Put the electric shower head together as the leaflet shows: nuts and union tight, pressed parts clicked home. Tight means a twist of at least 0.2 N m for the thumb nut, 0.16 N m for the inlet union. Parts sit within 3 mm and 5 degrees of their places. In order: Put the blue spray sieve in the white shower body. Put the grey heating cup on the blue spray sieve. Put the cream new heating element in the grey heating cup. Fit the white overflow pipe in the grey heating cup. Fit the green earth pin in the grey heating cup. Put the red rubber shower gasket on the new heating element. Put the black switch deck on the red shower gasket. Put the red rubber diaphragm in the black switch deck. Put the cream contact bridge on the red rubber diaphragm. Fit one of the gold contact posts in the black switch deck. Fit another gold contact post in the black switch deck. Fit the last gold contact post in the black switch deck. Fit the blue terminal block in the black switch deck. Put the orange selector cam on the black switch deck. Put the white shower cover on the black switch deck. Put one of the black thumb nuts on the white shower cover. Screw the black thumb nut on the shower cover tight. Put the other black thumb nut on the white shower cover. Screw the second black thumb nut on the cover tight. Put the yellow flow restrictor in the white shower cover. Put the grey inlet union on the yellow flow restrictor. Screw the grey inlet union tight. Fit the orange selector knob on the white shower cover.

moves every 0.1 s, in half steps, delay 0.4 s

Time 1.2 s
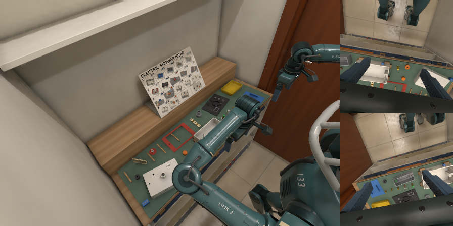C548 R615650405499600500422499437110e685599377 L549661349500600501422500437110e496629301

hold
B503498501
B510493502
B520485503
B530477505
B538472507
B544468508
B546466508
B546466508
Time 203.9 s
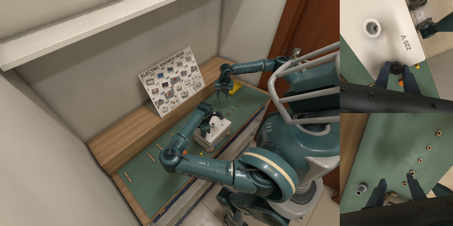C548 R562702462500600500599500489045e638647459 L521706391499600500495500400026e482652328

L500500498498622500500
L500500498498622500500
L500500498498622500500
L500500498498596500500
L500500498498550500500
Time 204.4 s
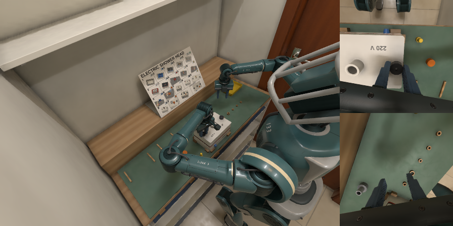C548 R562702462500600500599500489045e638648459 L521706392500600501409500459026e481651328

hold
L500500498500502500500
hold
hold
L500500498498500500514
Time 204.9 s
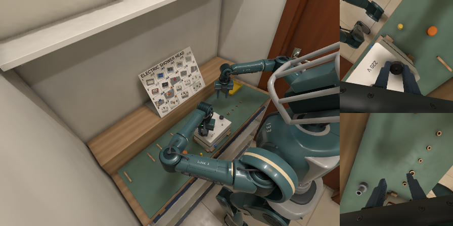C548 R561702462500600500599500489045e638648459 L522706392500600500406499534026e481651328

L500500498498500500507
hold
hold
L500500502502472500500
L500500500500426500500e500496500
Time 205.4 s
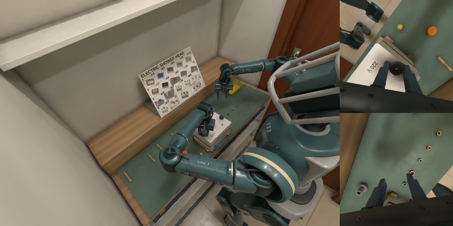C548 R561702462500600501599500489045e638648459 L522706391500600500406500535035e481651328

L500500500500392500500
L500500500500380500500
L502500500500378500500
L500500500500378500500
L500500500500378500500
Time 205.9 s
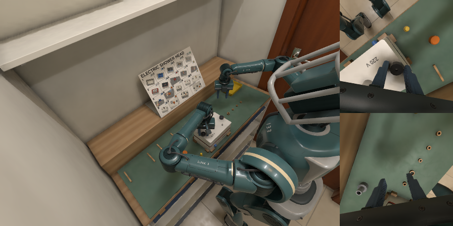C548 R561702462500600501599500489045e638648459 L522706391500600500400500502033e481651328

L500500500500378500500e500498500
L502500500500378500500
L502500502500378500500
L500500502500378500500
L500500500500378500500
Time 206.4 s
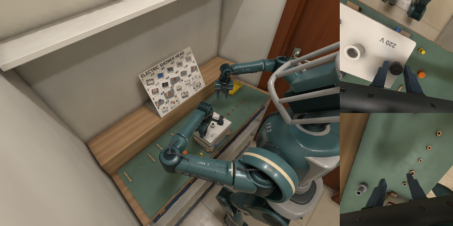C548 R561702462500600500599500489045e638648459 L522706391500600500452500412033e482652328

L500500500500376500500
L500500500500378500500e500498500
L498500500500378500500
L500500500500378500500
L500500500498376500500
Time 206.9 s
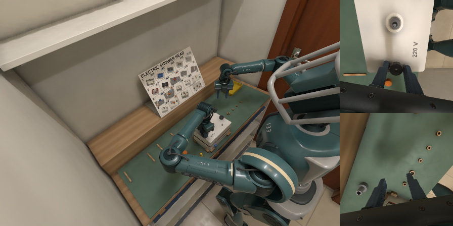C548 R561702462500600501599500489045e638648459 L522706391500600500556500417033e482653328

L500500500498378500500
L500500500500378500500
L500500500500378500500
L498500500500378500500e500496500
L498500500500378502500
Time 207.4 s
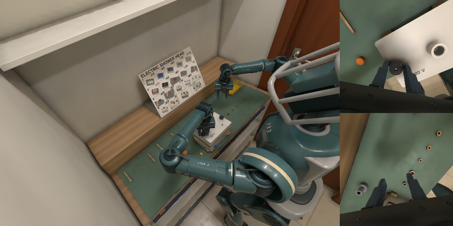C548 R561702462500600501599500489045e638648459 L522706392500600500599500513033e482653328

L500500500498378502500
L502500498498378500500
L500500500500404500500
L500500500500450500500
L500500500
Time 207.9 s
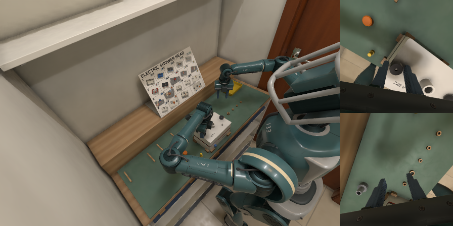C548 R561702462500600500599500489045e638648459 L521706391500600501535500594033e482654328

hold
hold
L500500500500500500492
hold
L500500500500500500492
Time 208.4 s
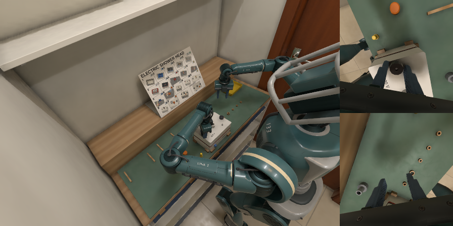C548 R561702462500600501599500489045e638648459 L522706391500600500481500598033e482655328

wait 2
L500500500500500500492
L500500500500524500500
L500500500500568500500
L500500500500600500500
L500500500500612500500
L500500500500614498500
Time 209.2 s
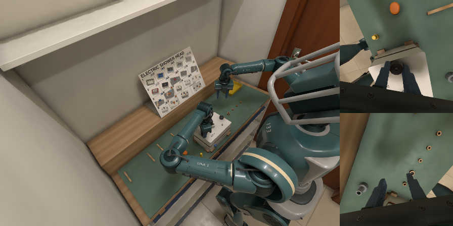C548 R561702462500600500599500489045e638648459 L522706391500600500480500598027e482655328

L500500500500612498500
L500500500500612498500
L500500500500612500500e498490498
L500500500500614498500
L500500500500614498500
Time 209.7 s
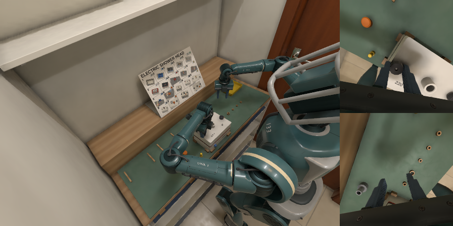C548 R561702462500600501599500489045e638648459 L522706391500600500558500582027e482655328

L500500500500612498500
L500500500500612498500
L500500500500612498500
L500500500500612498500
L500500500500614498500
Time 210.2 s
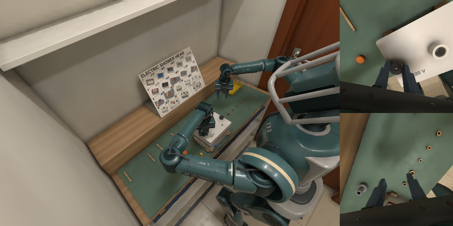C548 R562702462500600500599500489045e638648459 L521706391499600500600501495027e482653328

L500500500498614498500
L500500500498612498500e500488502
L500500500498612498500
L500500500498614500500
L500500500500614500500
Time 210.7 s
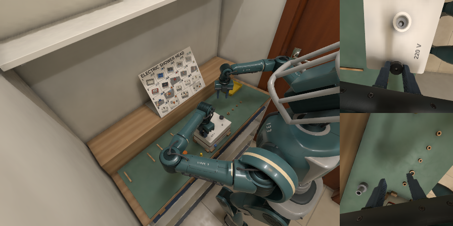C548 R561702462500600500599500489045e638648459 L521706391499600500549501413027e482653328

L500500500500606500500
L500500498498592500500
L500500498498582500500
L500500498500580500500
L500500498500564500500
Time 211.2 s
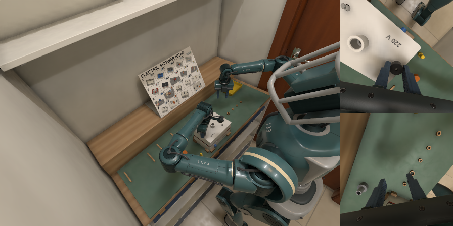C548 R561702462500600500599500489045e638648459 L521706391500600500452500412027e481651328

L500500500500534500500
hold
hold
L500500500500526500500
L500500500500554500500
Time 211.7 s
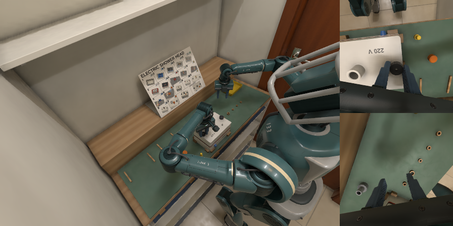C548 R562702462500600501599500489045e638648459 L522706391500600501406500466027e481651328

L500500500500564500500
L500500500500562500500
L500500502500562500500
L500500500500558500500
L500500500500538500500
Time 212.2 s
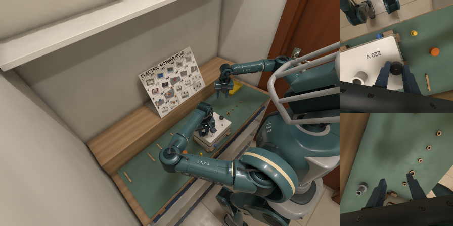C548 R561702462500600500599500489045e638648459 L521706391500600500401500486026e481651328

hold
hold
hold
L498500500500502500515
L498500500500502500508
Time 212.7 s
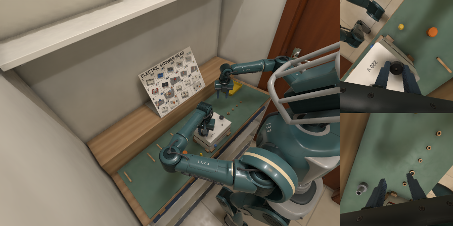C548 R562702462500600501599500489045e638648459 L521706391500600500406500533027e481651328

hold
hold
L500488498500498500500
L498468492
L494468468500490500500
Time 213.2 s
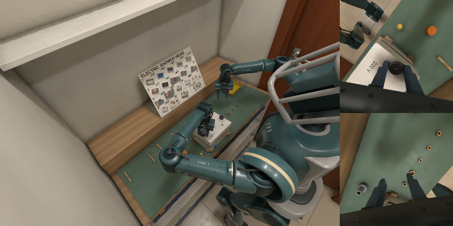C548 R561702462500600501599500489045e638648459 L521706392500600500406500535035e481651328

L484492431500476500500e482488429
L479520411500470500500
L480540417500472500500
L487558441500480500500
L492572466498488500500
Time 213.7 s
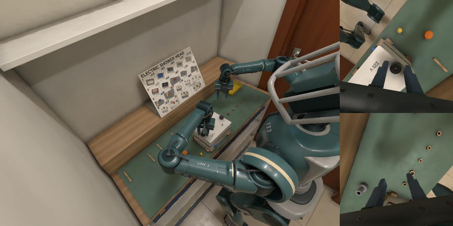C548 R562702462500600500599500489045e638648459 L520701387500600500405500530035e481649326

L495572484
L498558496
L500538500
hold
hold
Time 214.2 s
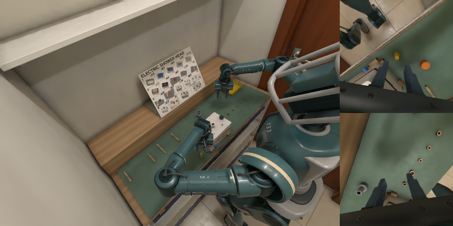C548 R561702462500600500599500489045e638648459 L516715371500600500401500511035e478653307

hold
hold
L500514500502500500485
L500528500
L500530498
L500520500
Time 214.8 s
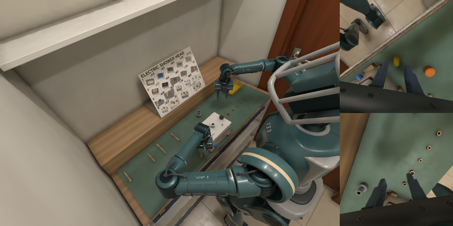C548 R561702462500600501599500489045e638648459 L516721371499600500401500511035e478657307

L500510500
hold
L500500500
hold
L500500500500500498480
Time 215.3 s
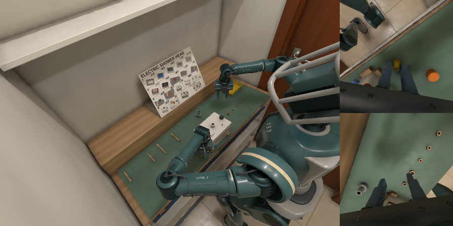C548 R561702462500600501599500489045e638648459 L516727371499600501401499511020e479660307

hold
L500500500
hold
L500494500
L500470500
L500442500
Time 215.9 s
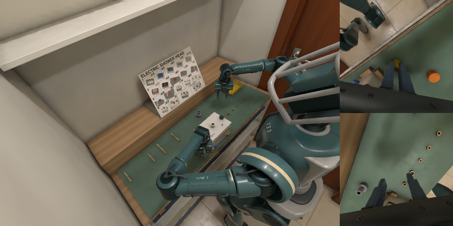C548 R561702462500600501599500489045e638648459 L516727371500600501401500511011e479660307

L500412502
L502394504
L509396514e499448524
L520410531
L535430560
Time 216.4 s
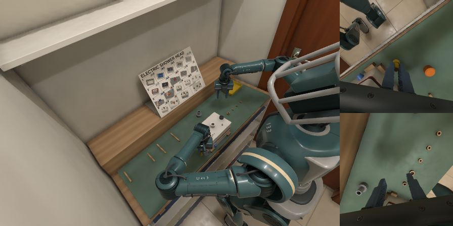C548 R561702462500600500599500489045e638648459 L516719371500600501401500511010e478657306

L548450583498502500500
L559464601500504502500
L565474607
L563484603502504500500
L553494589
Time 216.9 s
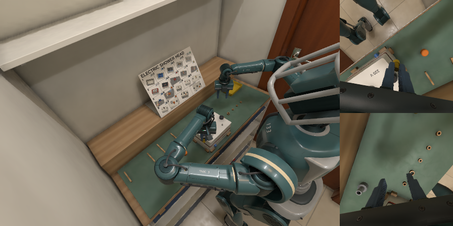C548 R561702462500600501599500489045e638648459 L522695380500600501401500512010e478646315

L533510556
L513522525
L502520506
hold
hold
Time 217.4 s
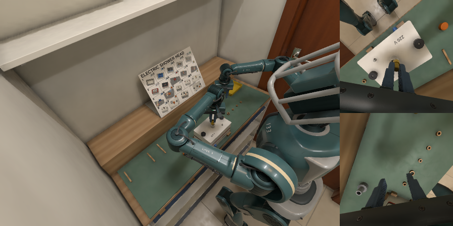C548 R562702462500600501599500489045e638648459 L537690404500600500401500515010e489643345

hold
L498504500
L498508500e500498500
L500522498e500502500
L500534498
L500536500
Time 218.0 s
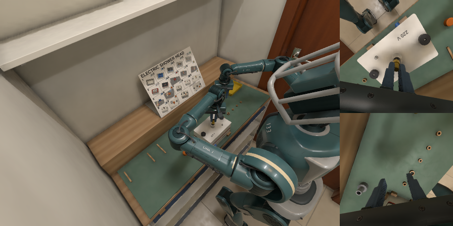C548 R561702462500600501599500489045e638648459 L538693406500600501401500515010e491644347

L500526500
L500512500
hold
hold
L500502500500500500515
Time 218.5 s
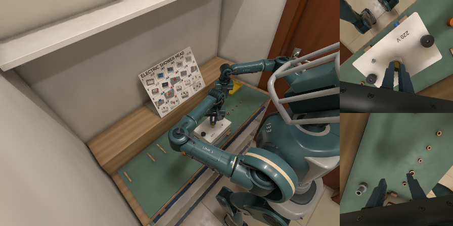C548 R561702462500600500599500489045e638648459 L537700406500600501401500515010e490646347

L500502500500500500510
L500500500
hold
R498498500500496500500 L500494500
R490484497500482500500 L498474498
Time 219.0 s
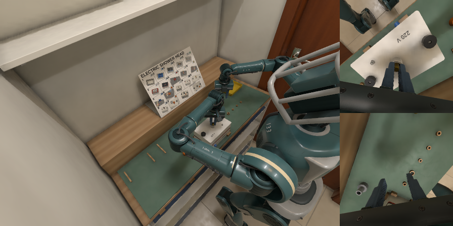C548 R562702462500600501599500489045e638648459 L537701406500600501401500515014e490647347

R478474495500464500500 L490456493500498500500
R461488488500434500500 L461460474500488500500
R445510483500406502500 L428478452500478500500
R437524481500392502500 L403496435500472500500
R437526483500390502500 L396506429500468500500
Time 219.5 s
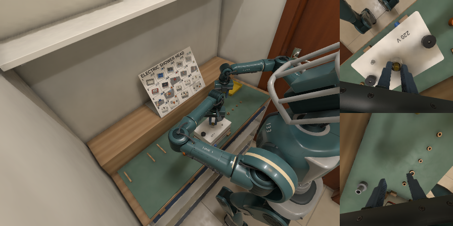C548 R561701462500600500600500494045e637647459 L537699406500600501401500515020e490646347

R439526483502392500500 L394510426498468500500
R439526483502390500500 L392510426498468500500
R437526481500390500500 L392512426500468500500
R437526483500392502500 L396512427500468500500
R437524483500390502500 L405516433498470500500e500500414
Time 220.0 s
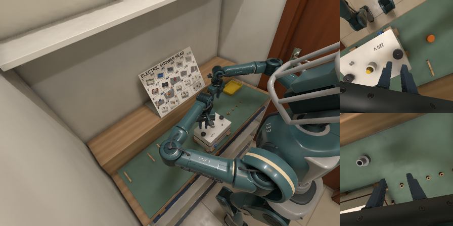C548 R547703458500600499574501567045e624649457 L519694393500600501400500496020e481645328

R441524483502392500500 L421522446498476500500
R445528485502400500500 L450528467500486500500
R453532488500416500500 L479530485500494502500
R468534492500446500500 L496518496
R486532497500476502500 L500506500
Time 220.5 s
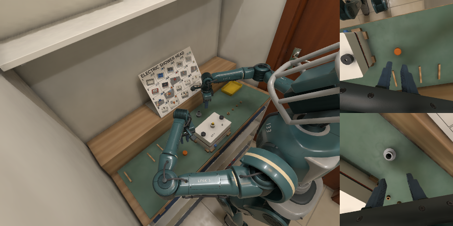C548 R531710453500600499486501599045e607652452 L492697374500600501405501468020e478647301

R498520500 L500500500500500500500
hold
R500500500500500500500
hold
hold
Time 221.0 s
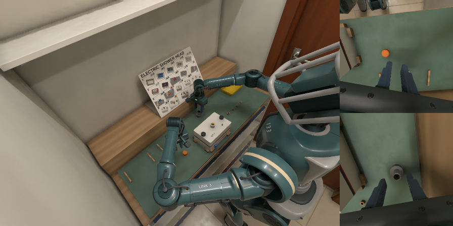C548 R521718449501600499431501573045e597656445 L485703370500600501408500461020e478648295

R500518500
R500536500
R500550498500498500500
R500550500
R500542500
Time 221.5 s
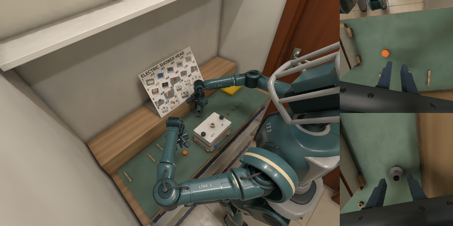C548 R521719450500600499431501572045e597656445 L485703370500600501408500461020e478648295

R500528500
hold
R500504500
hold
hold
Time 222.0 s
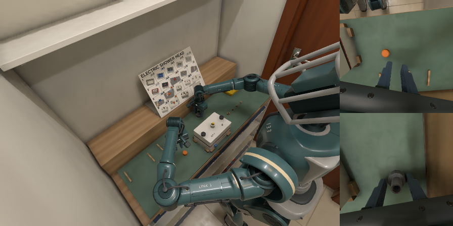C548 R521730449500600499431501572045e596662443 L485703370500600501408500461020e478648295

R500500500500500500460
R502500500500500500460
R502500500500500500460
R500500500500500500490
R500484500500500500490
R500454500500500500490
R502426494500492500500
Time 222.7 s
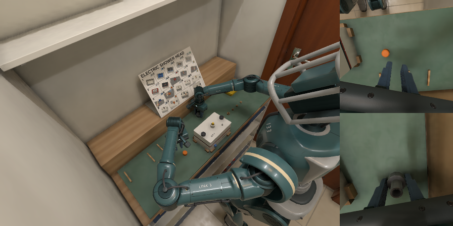C548 R521731449500600499431501572038e596663443 L485703370500600501408500461020e478648295

R505412482500476500500
R512416463500452498500
R519430443500428498500
R526444427500406498500
R528452419500394500500
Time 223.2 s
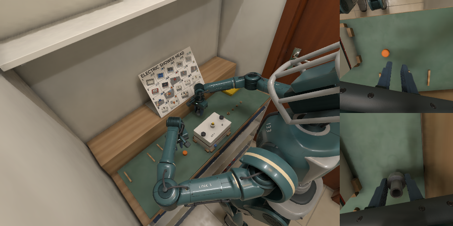C548 R522723449500600499429501571037e597658445 L485703370500600501408500461020e478648295

R530456415498388498500
R531456413498388498500
R528456415498388498500
R529456413498388500500e494470496
R528462417498392500500e490476493
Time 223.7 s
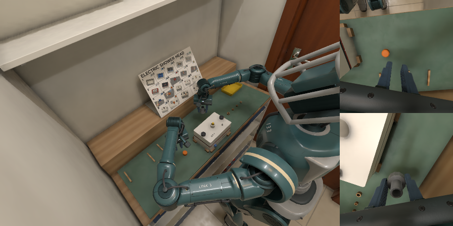C548 R527705434500600500401500510037e601650449 L485703370500600501408500461020e478648295

R526470425500402500500
R519488445500426498500
R510512470500460498500
R503520490498486500500
R500512498
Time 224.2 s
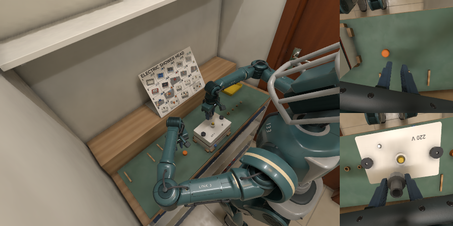C548 R534694413500600500438500421037e602643449 L485703370500600501408500461020e478648295

R500502500500500500500
hold
hold
R500504500
R500508500
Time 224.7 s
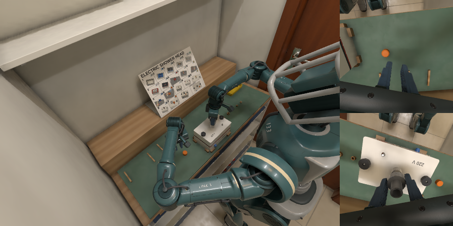C548 R537695405500600500469500405037e600644448 L485703370500600501408500461020e478648295

R502520500
R502532500
R500534500
R500526502
R500514500
